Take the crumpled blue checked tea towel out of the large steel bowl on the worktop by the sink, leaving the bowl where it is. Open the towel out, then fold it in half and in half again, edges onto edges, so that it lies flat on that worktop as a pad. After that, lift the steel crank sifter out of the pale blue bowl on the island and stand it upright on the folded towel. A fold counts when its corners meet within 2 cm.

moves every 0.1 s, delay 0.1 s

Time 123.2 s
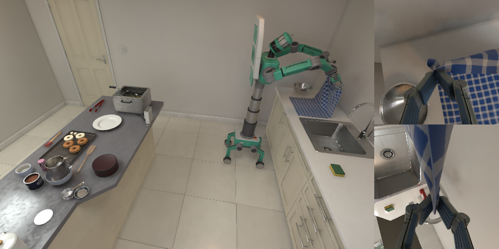C536 R874701679533562429578440484003e785636678 L895699772543590491481500402003e816642843

R470529505504500496500e499503486 L469528506502500507500
R469528504504501496500e499504486 L469528506501500507500
R469530505503501496500e500506489 L469530505501500507500
R470529505503501497500 L470530505502500508500
R470529505504501497500 L470529506502500507500
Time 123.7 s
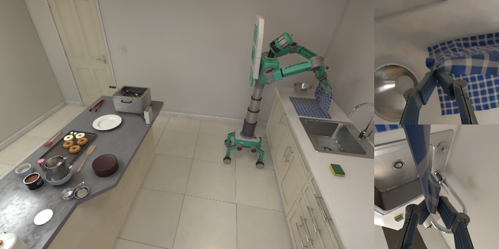C536 R859717682537563432573435480003e784636671 L879715775532595494481500402003e817645849

R470529505504502496500 L469529506501500507500e503512506
R469529505504503496500 L469528506501500507500e503514507
R469528505504504496500 L469528506502501507500e503514505
R470528505505505495500 L469529506502500507500
R470529505505505495500e505516496 L469528506501500506500
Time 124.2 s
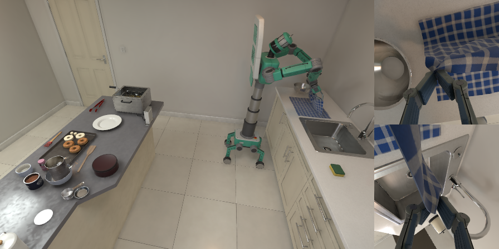C536 R843733685539565435567431471003e785639669 L864732779520598496481500402003e817650853

R470529506505505496500e506518496 L469528506501500506500
R469529506505505496500e506519497 L468528505501500506500
R469528505505506495500e506519498 L469528505501500507500
R469528505505506495500 L469529506502500507500
R470528505506505496500 L469528506501500506500
